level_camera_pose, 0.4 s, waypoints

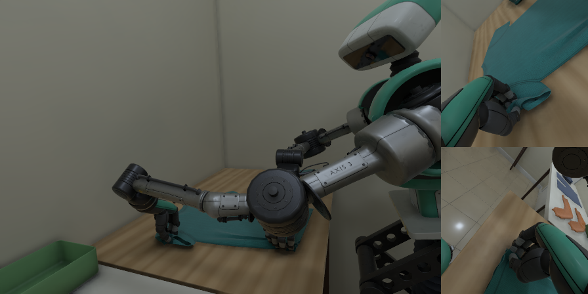R 154 346 635, 0 100 -1, -40 -1 -92, 0, tips 17 48 118, 20 62 123, 4 63 123, -12 64 122, -28 66 109. L -161 346 684, -3 100 5, -37 3 -93, 0, tips 17 -48 118, 20 -62 124, 4 -62 123, -12 -64 122, -28 -66 109. Base. Camera 1160, -1 15 99, 100 6 0
R538587409500600499460499408000t500500500i500500500m500500500r500500500l500500500 L460586421497600505463503407000t500500500i500500500m500500500r500500500l500500500 B500500500

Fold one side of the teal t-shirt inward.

R539588410500600499460499408000t501506499i500489497m500495499r500494500l500495500 L460587422497600504463503407000t500497500i500510498m500504500r500505500l500505500
